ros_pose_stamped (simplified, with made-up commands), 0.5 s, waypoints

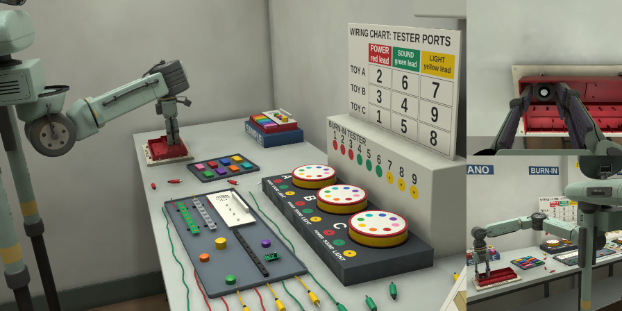R 573 493 34, 0 0 -100, 1 -100 0, 41. Base. Camera 420 -1267 522, 20 93 -31, 97 -24 -9
pose: {position: {x: 0.5726, y: 0.4933, z: 0.0342}, orientation: {x: -1.000, y: -0.004, z: -0.001, w: 0.000}}
gripper: {position: 0.0411}
base: {forward: 0.0000, left: 0.0000, turn_left: 0.000}

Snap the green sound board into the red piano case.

pose: {position: {x: 0.5729, y: 0.4902, z: 0.0652}, orientation: {x: -1.000, y: -0.004, z: 0.000, w: 0.000}}
gripper: {position: 0.0301}
